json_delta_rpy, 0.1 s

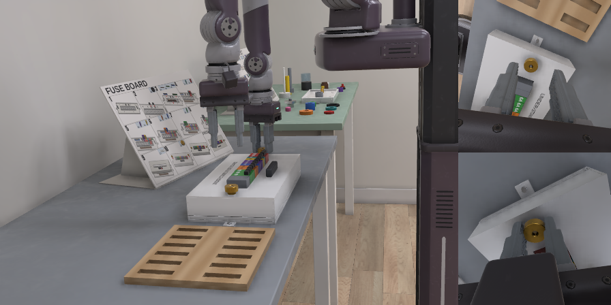R 299 38 79, 0 0 -100, -96 28 0, 26. L 292 407 181, 0 0 -100, 98 21 0, 40. Base. Camera -21 1541 427, 26 -94 -22, -97 -25 -6

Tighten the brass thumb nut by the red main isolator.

{"right": {"grip": 0.21}}
